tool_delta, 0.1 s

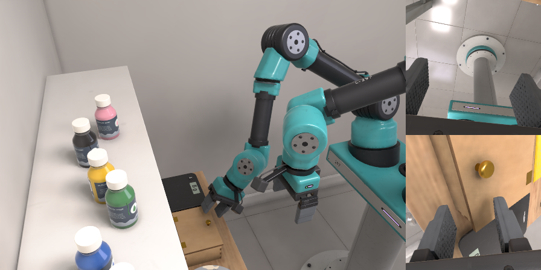R 17 819 770, -58 80 -18, -77 -60 -22, 45. L 193 584 572, 0 100 0, -30 0 95, 94. Camera 898, -1 57 82, 100 2 0

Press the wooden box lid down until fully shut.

R501512459500499499540 L500500500
